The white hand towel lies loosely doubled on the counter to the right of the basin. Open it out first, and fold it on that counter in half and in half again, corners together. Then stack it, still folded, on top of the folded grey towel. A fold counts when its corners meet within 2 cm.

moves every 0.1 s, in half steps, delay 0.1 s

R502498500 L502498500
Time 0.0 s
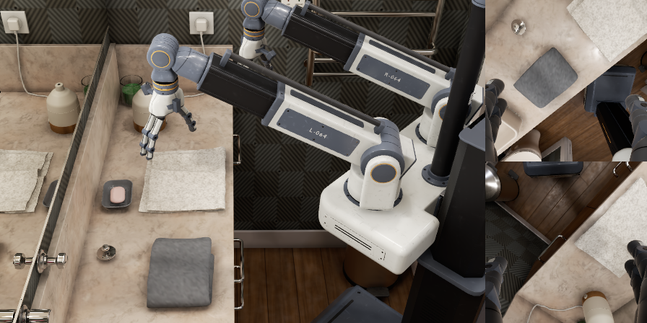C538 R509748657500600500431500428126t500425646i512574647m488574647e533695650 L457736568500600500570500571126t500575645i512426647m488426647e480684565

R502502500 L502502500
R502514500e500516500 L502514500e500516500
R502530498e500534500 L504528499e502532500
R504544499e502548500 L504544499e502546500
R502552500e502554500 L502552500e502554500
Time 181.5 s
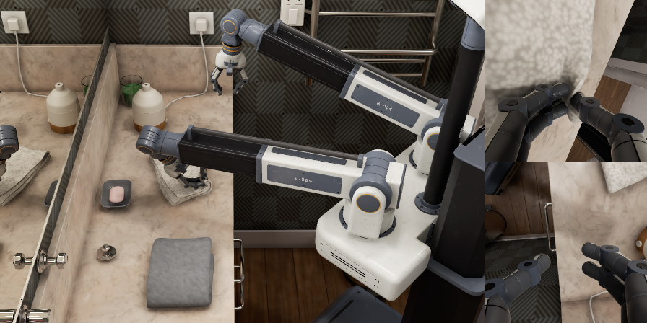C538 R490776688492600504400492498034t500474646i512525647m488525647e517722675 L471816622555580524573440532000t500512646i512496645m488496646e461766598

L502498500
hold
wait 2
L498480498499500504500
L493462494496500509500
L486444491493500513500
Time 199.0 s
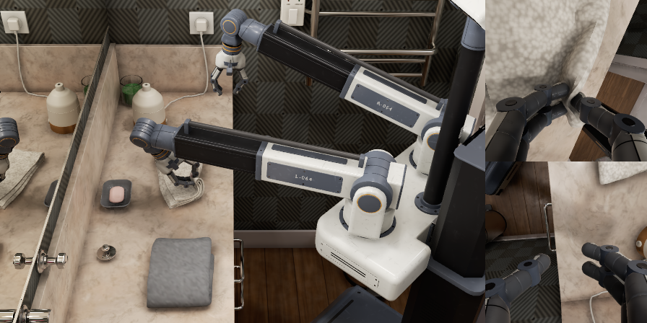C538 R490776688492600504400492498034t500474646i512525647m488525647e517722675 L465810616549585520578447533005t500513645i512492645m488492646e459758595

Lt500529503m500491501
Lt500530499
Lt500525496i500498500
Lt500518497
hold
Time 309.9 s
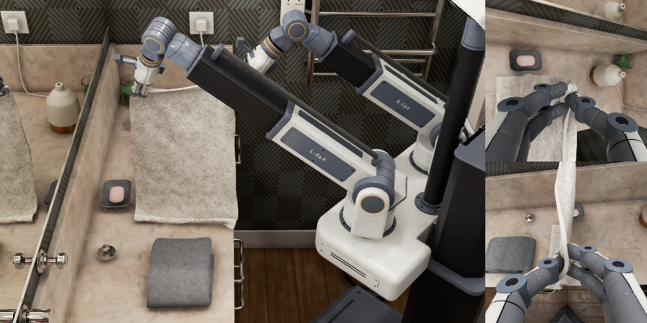C538 R493730616434575492496507600000t500494646i512505647m488505647e554699620 L433729615468586540506460591000t500507646i512494647m488496646e474689584

R502562586502500488500 L498562587492498498500
R500560586502500490500 L500560586494500499500
R501558582502500490500 L499558582496500499500
R502554576502500490500 L500556578496500499500
R501552574502500488500 L501552574
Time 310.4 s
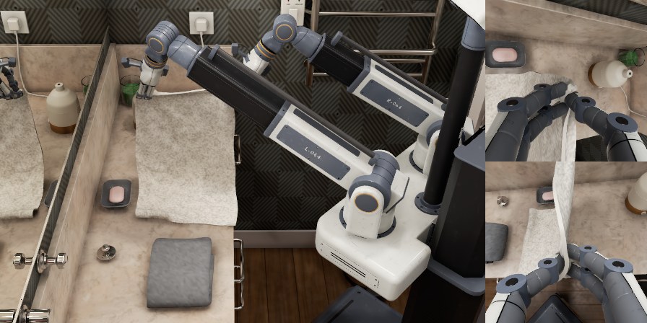C538 R493746637441581493496506600000t500494646i512505647m488505647e551709637 L433746636469589535504465593000t500507646i512494647m488496646e472702605

R501552574502500488500 L501552574498500500500
R500552576502500490500 L499552573
R500552576502502490500 L498552575498500500500
R501550572502502490500 L499552573
R500546566502500490500 L500548567498500500500
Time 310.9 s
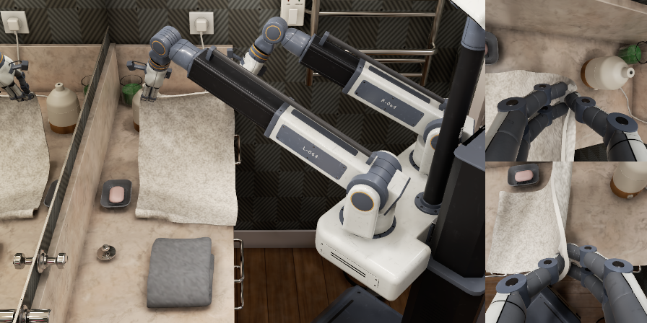C538 R492759655449586494497505600000t500494646i512505647m488505647e546716649 L432759654470589533504466594000t500507646i512494647m488496646e471711619

R501538553502500492500 L501536551
R502526537501500494500 L502524537
R504512519 L502510519
R503500505
hold
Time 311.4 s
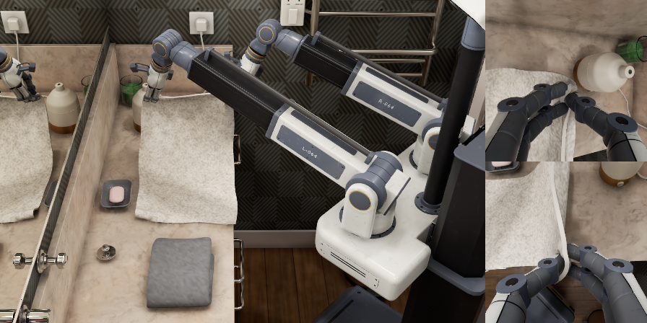C538 R492767666453588495497504600000t500494646i512505647m488505647e543722659 L432767664470590532504467594000t500507646i512494647m488496646e470718631

hold
hold
hold
R503496496 L501496496
hold
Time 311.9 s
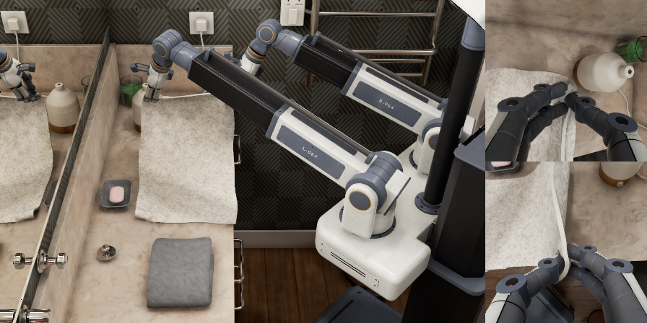C538 R492767665453588495497504600000t500494646i512505647m488505647e543722659 L432767664470590533504467594000t500507646i512494647m488496646e470718630

L501496496
R502496498
hold
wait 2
R503496517 L503494517501498504500
R503494533 L501494535503498507500
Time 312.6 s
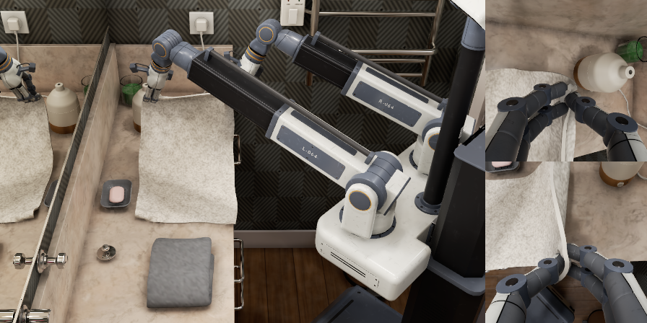C538 R492767665453588495497504600000t500494646i512505647m488505647e543722660 L432767664470590533504467594000t500507646i512494647m488496646e471718631

R503492546 L502494547505500507500
R502492549 L500492547505500507500
R502492549 L502492547506500509500
R502492549 L500492547506500509500
R502492541 L502492541504498509500
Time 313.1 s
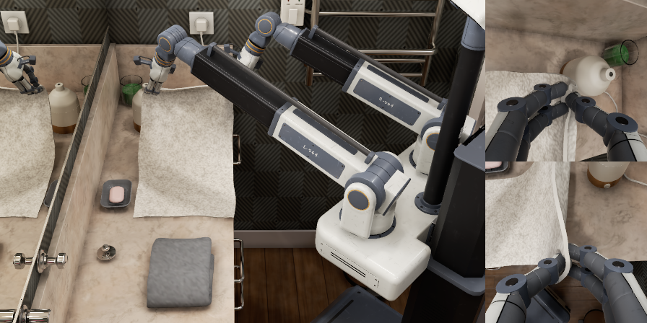C538 R492766677453588495497504600000t500494646i512505647m488505647e542720671 L432766676464586536506463593000t500507646i512494647m488496646e473719640

R501494533 L501492533503498507500
R502496519 L500494518503500505500
hold
hold
hold
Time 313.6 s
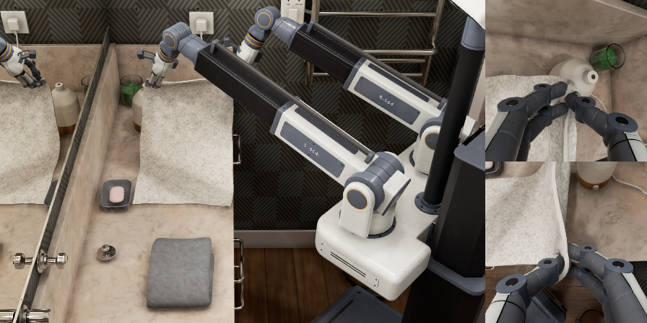C538 R492765683453588495497504600000t500494646i512505647m488505647e541720675 L432765682461584538507462592000t500507646i512494647m488496646e474720643

hold
hold
R504496499
hold
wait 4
R501510484 L501510484496500497500
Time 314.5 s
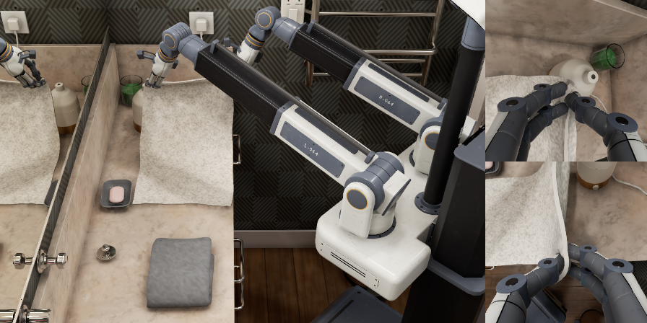C538 R492765683453588495497504600000t500494646i512505647m488505647e541720675 L432765682461584538507461592000t500507646i512494647m488496646e474720643

R501526465 L498526469495500495500
R501538447 L496538450492500490500
R500542434 L495544438490500488500
R500538424500500502500 L493540427490500488500
R499532418499500504500 L494532423490500488500
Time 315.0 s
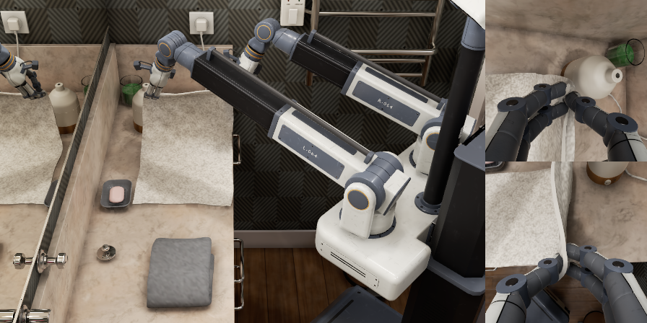C538 R491774672453588495497504600000t500494646i512505647m488505647e542728663 L431773671467588533504467594000t500507646i512494647m488496646e470725635

R498526414 L493524419491500486500
R498524414499500504500 L491524416491500486500
R498528414499500504500 L491528418492500488500
R499530416499500506500 L492532421492502488500
R499536420499500506500 L494536423492502490500
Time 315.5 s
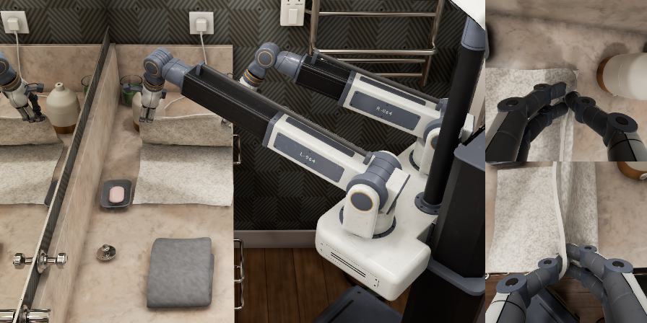C538 R489782651450587495497504600000t500494646i512505647m488505647e544736645 L429781651477594526501473596000t500507646i512494647m488496646e463729621

R500540420499500506500 L493538425492500490500
R500542422499500506500 L495542427492500490500
R502542425499498506500 L494542429493500492500
R500540431499498506500 L495540436495500495500
R501538435499500506500 L498540442495500495500
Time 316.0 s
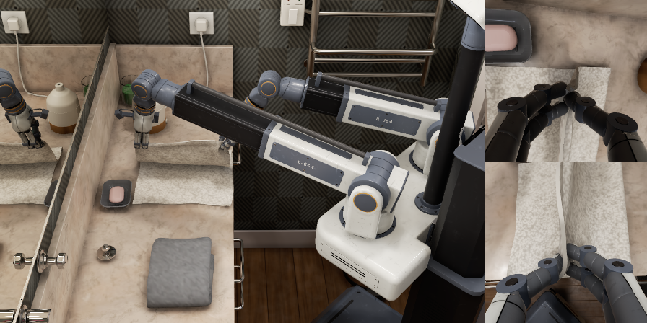C538 R488793631446584494497505600000t500494646i512505647m488505647e546746630 L427792633485597521500479598000t500507646i512494647m488496646e458737608

R503538439501500506500 L497540446497500495500
R504538444501500506500 L498538451497500495500
R504532454499500506500 L498532459
R503522466 L498522469498500498500
R504510480 L500510482
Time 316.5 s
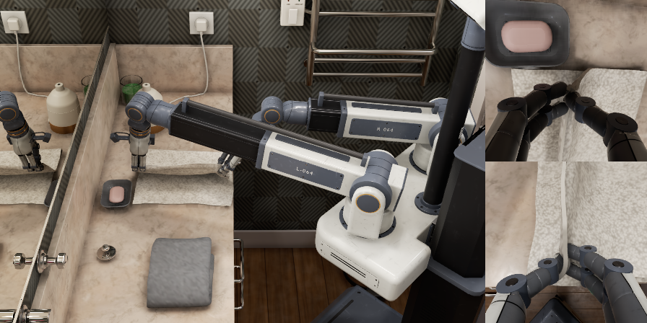C538 R488803618442581494497505600000t500494646i512505647m488505647e548755620 L426802620489598518500481598000t500507646i512494647m488496646e456745600

R504502493500500502500
hold
hold
hold
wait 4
R505508487 L501510488507500504500
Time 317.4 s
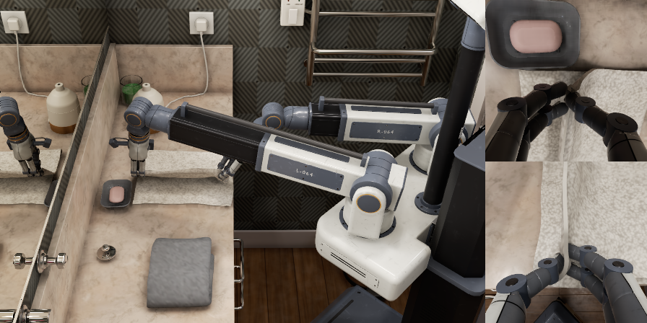C538 R487804616441581494497505600000t500494646i512505647m488505647e549756619 L426803619489598518499482598000t500507646i512494647m488496646e456745599

R505520475502500500500 L501526476517500508500
R505528466 L504538464523500509500
R505530464504500501500 L504540462524500511500
R507530469504500501500 L503538466523500509500
R505526475504502501500 L502534472521500507500
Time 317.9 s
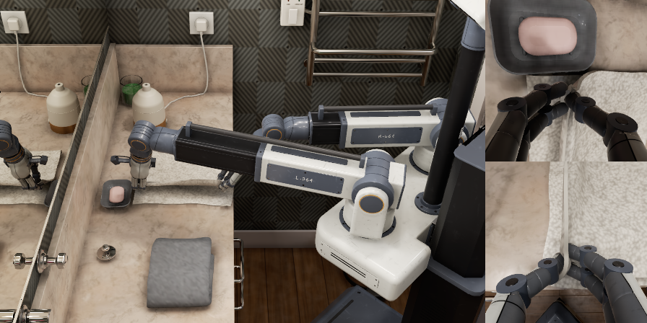C538 R488811609441581496497502600000t500494646i512505647m488505647e549761612 L426812611483592535501465594000t500507646i512494647m488496646e461756584

R504520480504502501500 L500530480519502506500
R505516485 L500526482515500505500
R506508491502500500500 L500514490509500504500
R505502495
hold
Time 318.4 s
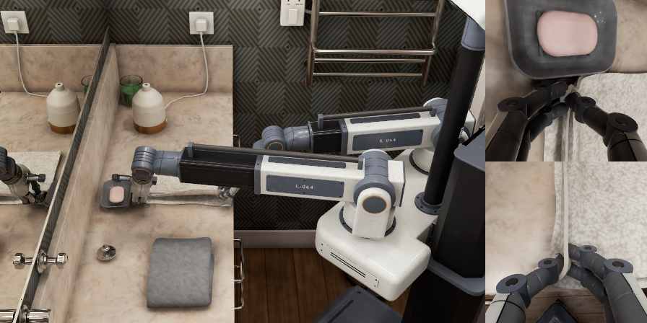C538 R488815606441581499498500600000t500494646i512505647m488505647e549765609 L426818608481587545503455589000t500507646i512494647m488496646e462763575

hold
Ri500474485 L500496502498504498500i500526485
R504496501t500522485i500484490m500484490 L498496502495508495500t500477485i500517490m500514491
R504496499t500501495i500502497m500502497 L498496502491506496500t500498495i500499497m500496498
R505496497498500500500t500485499i500516499m500515500 L498498500488502498500t500514499i500486499m500484500
R505496495496498499500t500482500i500517500m500518501 L500498498486498499500t500517500i500484500m500482501
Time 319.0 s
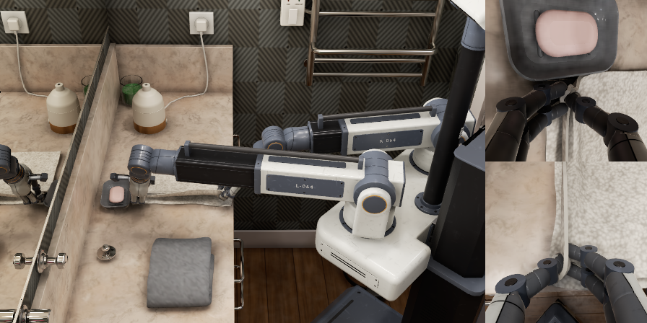C538 R488815606441581499498500600000t500493645i512506647m488506646e549765609 L426818607485589542505458591000t500508646i512493647m488495646e460762577

R503496495496498501500t500481501i500517500m500518501 L501498496485498501500t500517501i500483501m500482502
R501496494496498501500t500492501i500508501m500508501 L503496496485498501500t500508501i500492501m500492501
R502496492t500499500i500502500m500502500 L503496496485498501500t500501500i500498500
R501496494496500499500m500499500 L503496496486498499500
R504496493496500499500i500498500 L503498495490498500500
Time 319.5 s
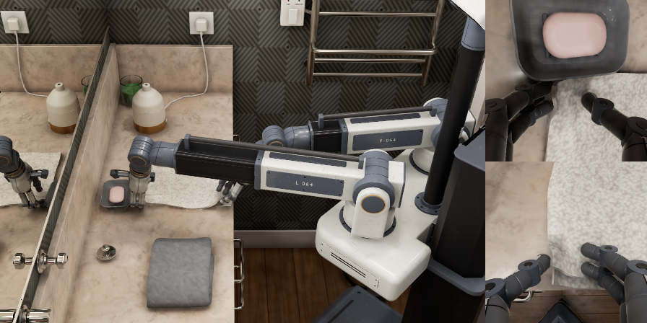C538 R488815604441581496497503600030t500476645i512523647m488523647e549764609 L426818606484594529503471596030t500524646i512477647m488478647e460760583

R503496495496498499500m500499500 L501498494492498500500i500501500
R501496494496498499500 L501496494m500501500
R501496496 L503494496496500499500
R501494496496500501500 L503494496
R502486500496498501500 L504482499498498498500
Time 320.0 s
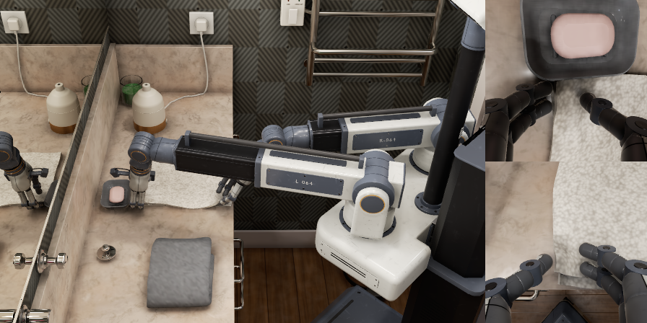C538 R488815603442581493496506600028t500477645i512522647m488522647e549764609 L426818605484596524502476597029t500524645i512478647m488478647e459759584

R503474507496498499500 L507468504497498495500
R502466511496498499500 L513458507493498492500
R499462514494498499500 L516454510492498490500
R496458518494498499500 L522452513490498488500
R496454518494498499500 L526452514490500488500
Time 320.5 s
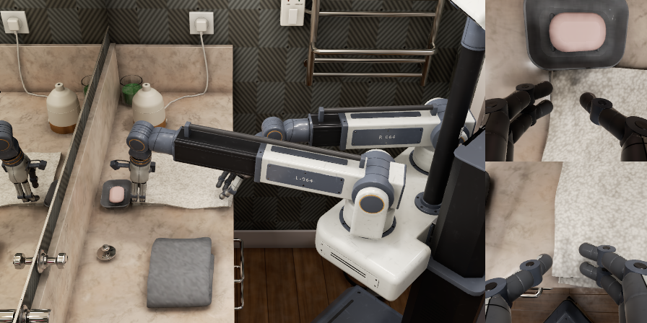C538 R488809604442581489495510599028t500477645i512522647m488522647e549759612 L428811605489597520500480598029t500523645i512478647m488478647e459752587

R497462514494498499500 L524460511492500488500
R498472510 L519470508494500491500
R499484506 L511484504
hold
hold
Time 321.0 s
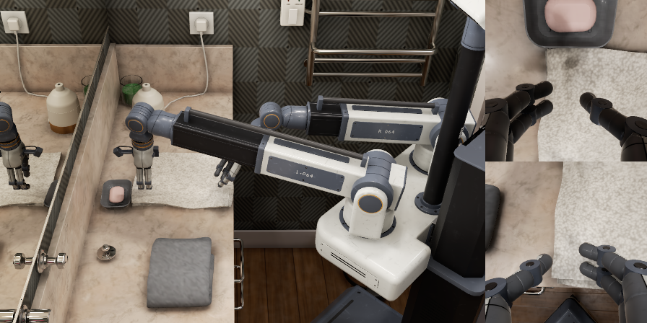C538 R487801607443581485494514599028t500477645i512522647m488522647e547753617 L433803608497599514498486599029t500523645i512478647m488478647e458744592

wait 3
R502498500 L502498502
hold
hold
R502498500
hold
R501498504500498500500t500498500i500502500m500502500 L504496499500502500500t500502500i500498500m500498500
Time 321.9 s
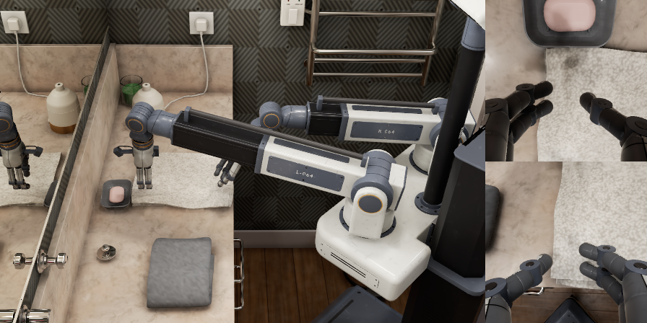C538 R487801608443581485494514599028t500477645i512522647m488522647e547753617 L433803608497599514498486599029t500523645i512478647m488478647e458745592

R502496519507490497500 L515496499498512500500
R501494533514480493500 L525494499496522501500
R499492543517472489500 L533492501494528501500
R498492547519470488500 L535492501494530501500
R497492551519470488500 L533492501494530501500
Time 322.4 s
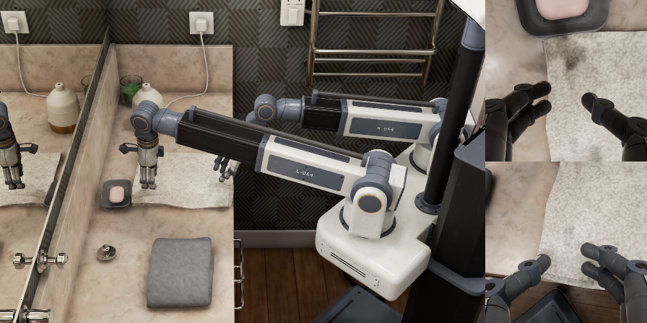C538 R487800616452586485477504597032t500475645i512524647m488524647e541750623 L438802608499599510516490598032t500525645i512476647m488476647e462744593

R497492551521470488500 L533494499494530501500
R498492549521468488500 L535494499494530501500
R498494547521468488500 L535494499494530501500
R498494547519470488500 L535492499494530501500
R498492549519470488500 L535492499494530501500
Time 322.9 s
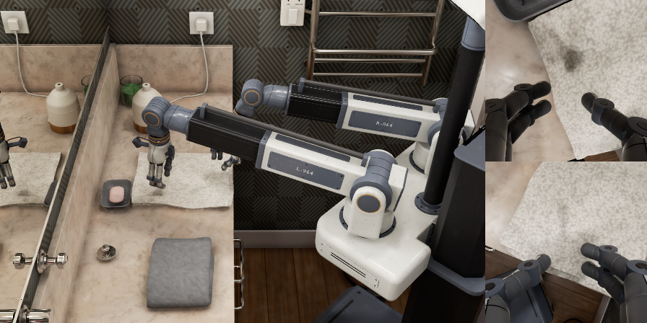C538 R486799629465593489450491586032t500475645i512524647m488524647e532746632 L446801607500600505542496591032t500525645i512476647m488476647e470743595

R500492549519470488500 L535494499494532501500
R501494545519468490500 L537496500496532501500
R500498541517466489500 L541496498496534501500
R500500539515466489500 L545498499496536501500
R499504533512466490500 L547500498498536500500
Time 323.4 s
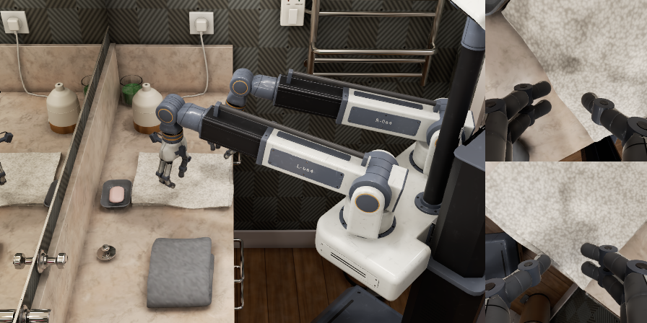C538 R486799640477597495427486566032t500475645i512524647m488524647e524743639 L456801607499600501567500574032t500525645i512476647m488476647e479743597

R500506529508466491500 L548502496498538500500
R501506525506466491500 L550504496500538500500
R501506525506466491500 L552504497500538500500
R501506523506466491500 L552506497500538500500
R501506523506466491500 L552506497500538500500
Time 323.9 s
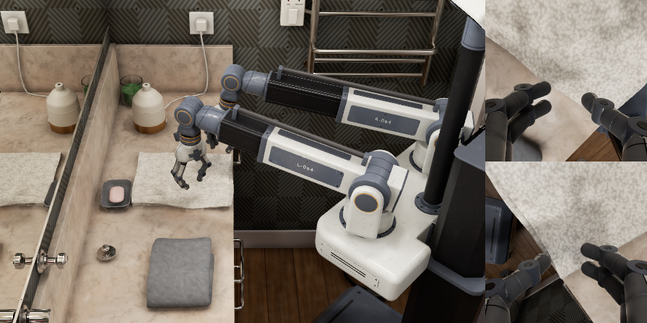C538 R486801647486599496409489540032t500475645i512524647m488524647e519744644 L469803606499600500588501547032t500525645i512476647m488476647e492744595

R501506523506466491500 L552506497500538500500
R501508525506466491500 L552504497500538500500
R501508525506466491500 L550504496498538500500
R501506523506466491500 L550504496498538500500
R502506519506470493500 L544504497500534500500
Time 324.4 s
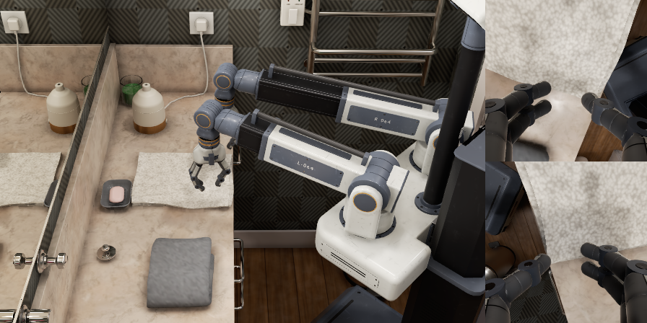C538 R486804653495600498401495513032t500475645i512524647m488524647e514745648 L480804605499600500598501518032t500525645i512476647m488476647e502746594

R501504515503476495500 L535502497500526500500
R502502509503486496500 L523500499500516500500
hold
hold
hold
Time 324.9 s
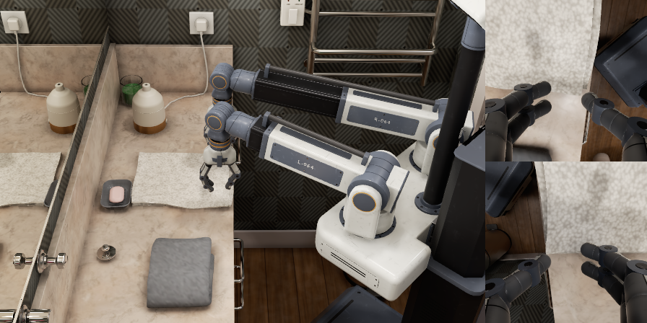C538 R486805656499600500400499498032t500475645i512524647m488524647e511747650 L486805604499600500600501501032t500525645i512476647m488476647e509747593

hold
hold
R502512498 L502514502
R504528499 L499530506
R507542497 L498542510
R507544497 L498544510
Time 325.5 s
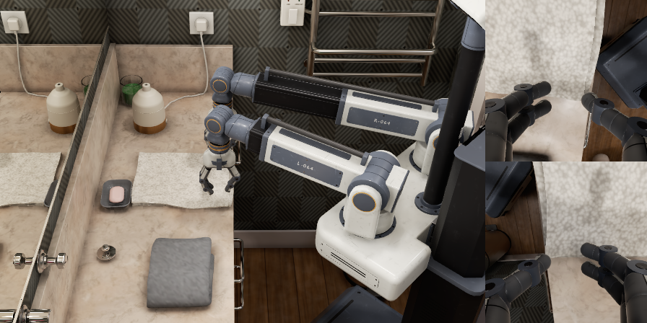C538 R486810655499600500400499498032t500475645i512524647m488524647e512751649 L486811606499600500600501501032t500525645i512476647m488476647e508751594

R505540497 L500540508
R502530498 L501532504
R504526499 L502524502
R502522500 L502520500
R502512500 L502512500
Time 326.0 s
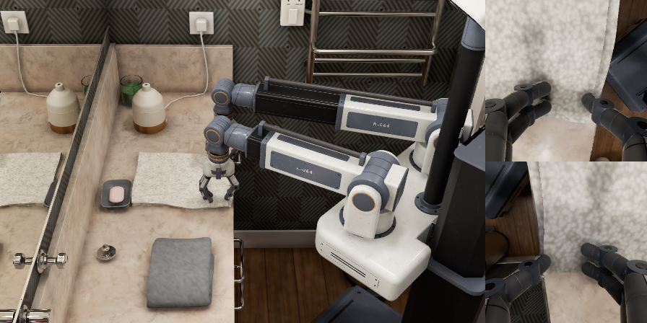C538 R487819655498600500400498498032t500475645i512524646m488524647e512758649 L485819607499600500600501501032t500525645i512476647m488476647e508758595

hold
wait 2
R500504500t500504500i500496500m500495500 L500502500t500496500i500505500m500505500
R496504499 L496502499
R494504499t500504500 L494502499t500496500
R496504501500500500500t500504500i500496500m500495500 L494502499500500502500t500496500i500505500m500505500
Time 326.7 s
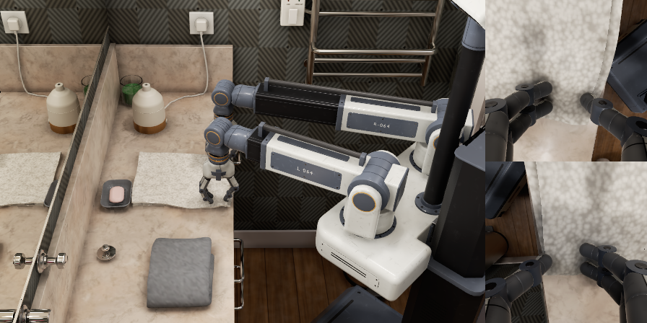C538 R486819655498600500400498498027t500477645i512521646m488522646e512759649 L485820607498600500600501501027t500523645i512478646m488479646e508758595

R496504499t500504500i500496500m500496500 L494502499t500496500i500504500m500504500
R496504499i500497501m500496501 L494502499t500496500i500504500m500504500
R494504501500500502500t500504501i500497501m500496501 L494502499t500496500i500504500m500504500
R494504501t500504501i500497501m500496501 L494502499500500502500t500496500i500504500m500504500
R494504501t500504500i500496500m500495500 L494502499t500496500i500504500m500504500
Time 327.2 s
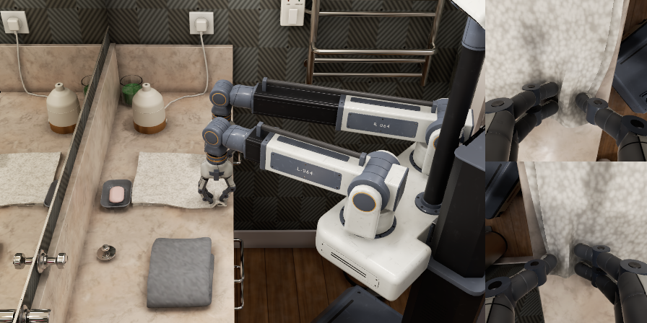C538 R484819655497600500400497498015t500483645i512515646m488515647e511759649 L483820607498600500600502501016t500518645i512485646m488485646e507758595

R494504501500500502500t500505500i500496501m500495500 L494502499500500502500t500496500i500504500m500504500
Rt500506500i500496501m500495500 L494502499500500502500t500496500i500504500m500504500
R496504499500500502500i500496501m500495500 L494502499499500504500t500501500i500504500m500504500
Rt500500499i500495500m500495500 Lt500501500i500504500m500504500
Ri500494500m500494500 Li500505500m500504500
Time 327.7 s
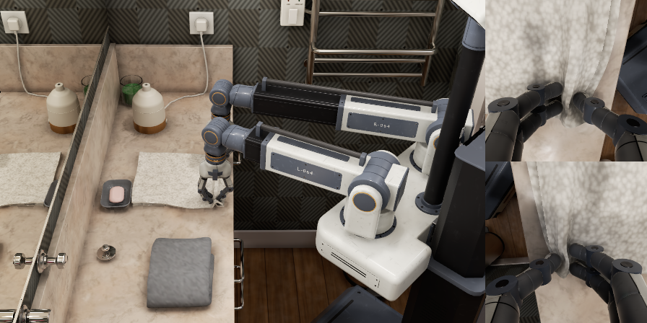C538 R483819655495600500400495498007t500486647i512510647m488510647e510758649 L482820607495600500600505501010t500517646i512489646m488490646e506758595

Rt500500499i500493499m500494499 Li500505500m500504500
R502506500i500493499m500493499 Li500505500m500505500
Ri500498499m500496499 Li500506500m500505500
Rt500513494i500490495m500489495 Lt500499500i500507500m500506500
Rt500525488i500481490m500481490 Li500508499m500506499
R502502500t500533480i500474485m500474484 L502500500t500491497i500509496m500507497
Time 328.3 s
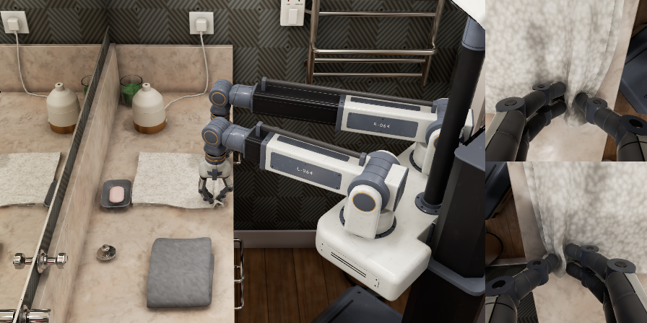C538 R483819655495600500400495498004t500484645i512506646m488506647e510759649 L481819607495600500600505502009t500519646i512493648m488494648e506758595

R502484500500500498500t500532481m500475485 L502482498500500498500t500478490i500518490m500516491
R500462502501500496500t500531482m500476486 L500458498501500494500t500467483i500525485m500524486
R498432502501500494500i500477487 L496426499499500494500t500468482i500524485m500524485
R496408501500500492500 L494404499499500494500t500470483
R494394501 L494390499
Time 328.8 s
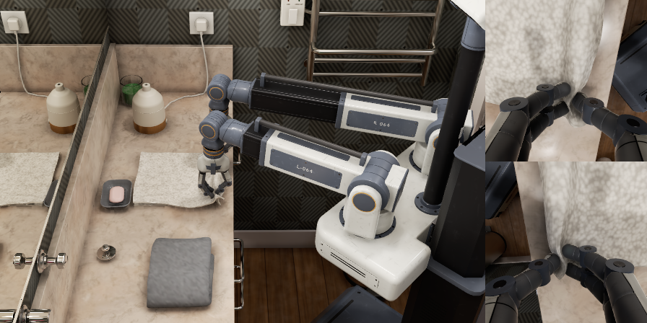C538 R482809655498600500400498498001t500486645i512504646m488505646e507748649 L481809607498600500600502501000t500514645i512497646m488497646e503748595

R488396499500500500500 L488394498
R465426499504500511500 L464426498500500498500
R441468498506500522500 L437468497
R427512499506500528500 L425510496
R431538498506500530500 L429536497
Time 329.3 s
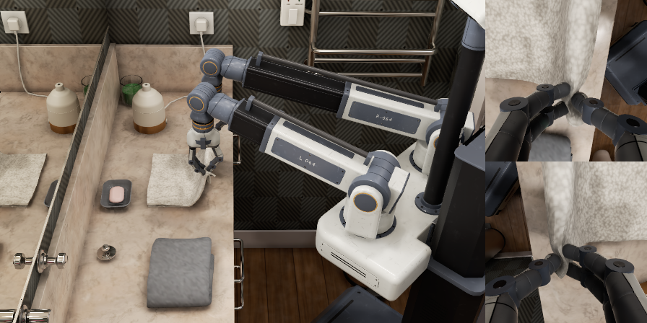C538 R473792655490599502401490498001t500486645i512504646m488505646e503737648 L471792607500600501600500501000t500514645i512497646m488497646e491736596

R447540499505500524500 L446538497
R465528499503500517500 L462528496
R484514501502500511500 L482512498
R496504501
hold
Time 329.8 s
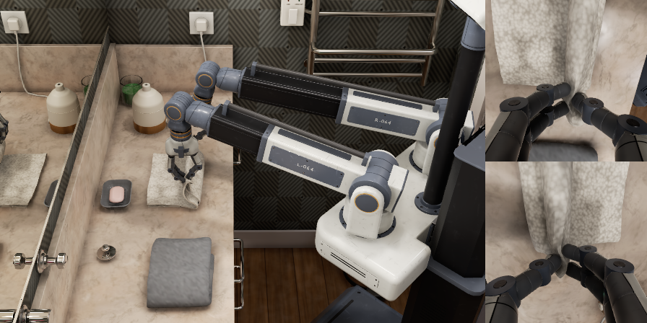C538 R462799655475597505403475498001t500486645i512504646m488505646e502744646 L460799607501600501600499501000t500514645i512497646m488497646e482741596

hold
hold
R487508503500498510500 L492506500498498510500
R471516504500496520500 L479516504498498518500
R458526507500496529500 L470524506499498526500
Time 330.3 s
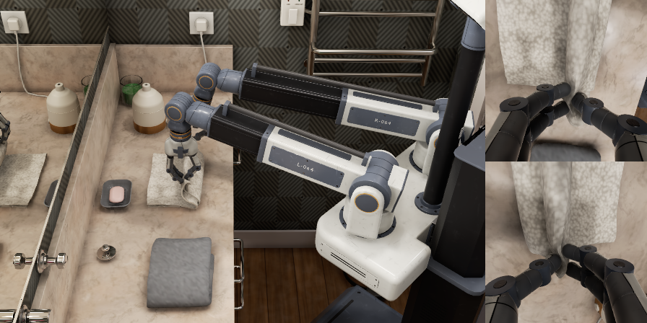C538 R458801655469595505405469496001t500487645i512504646m488505646e502746647 L457801607495600500600505502000t500514645i512497646m488497646e483743597

R451530508501496533500 L466528507500498529500
R454532507502496529500m500475486 L466534505499498526500
R460534506501496523500 L469536504500498520500
R471528504501498516500 L475534501499498514500
R481524502 L484528501
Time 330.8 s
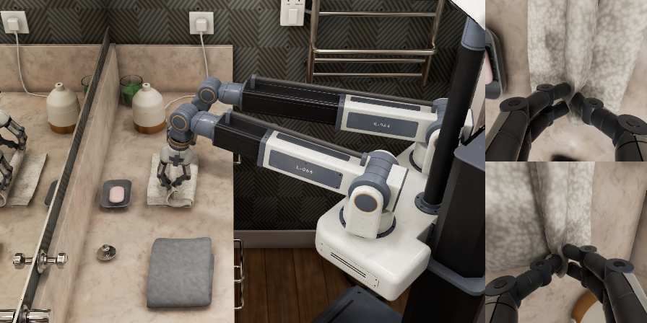C538 R447809656450587504413450493000t500487644i512504646m488506647e503755648 L449809608477597500597523504000t500514644i512497646m488497646e486750598

R491512502 L494514499499500504500
R498504502500500502500 L500502498
hold
hold
Rt500529483m500475486 L502498500i500523486m500523486
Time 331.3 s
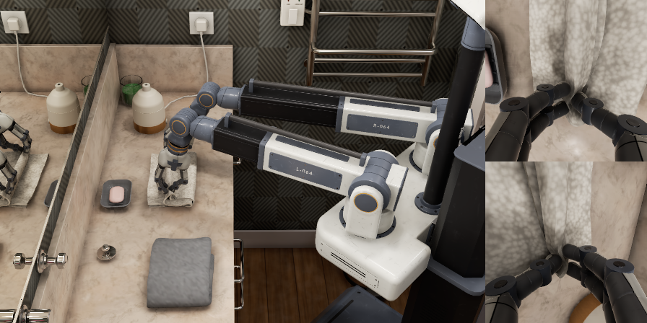C538 R445811656448585504415448494000t500487644i512504646m488506647e502759648 L447812609475597499597525504000t500514644i512497646m488497646e485753598

Rt500520489i500487492m500485491 Lt500480490i500513492m500513492
Rt500502497i500505498m500503497 Lt500497498i500494498m500494498
Rt500489501i500518501m500517500 Lt500510501i500481500m500481500
Rt500487502i500520501m500518500 Lt500513501i500480500m500480500
Rt500486502i500519501m500518500 Lt500514502i500481501m500481501
Rt500493501i500508500m500508500 Lt500507501i500492501m500492501
Rt500498500i500502500m500502500 Lt500501500i500498500m500498500
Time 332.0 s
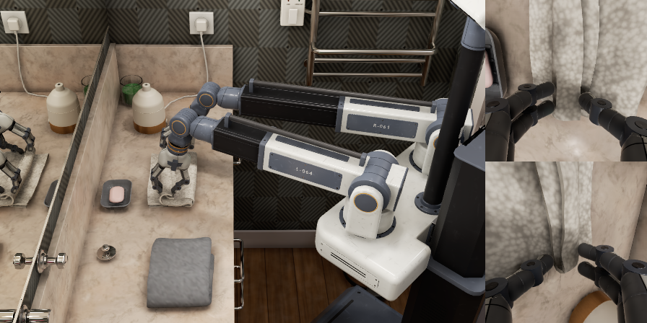C538 R445811657448585504415448494033t500475646i512525647m488524646e502760649 L447812608475597499597525504033t500526645i512475646m488475646e485753598

Rt500501500i500498500 Lt500499500
Li500502500
Rt500505499i500497500m500497500 Li500501500m500501500
Rt500510497i500494498m500493498
Rt500511497i500492498m500492498
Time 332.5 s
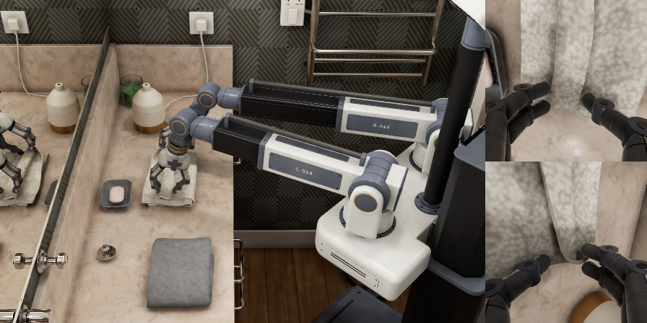C538 R445811656448585504415448494030t500476645i512523646m488524646e502760649 L447812609475597499597525504033t500525645i512476647m488475646e485753599

Rt500506499i500495499m500495499
Rt500493502i500504501m500504501
Ri500506502m500506502
R502496498
hold
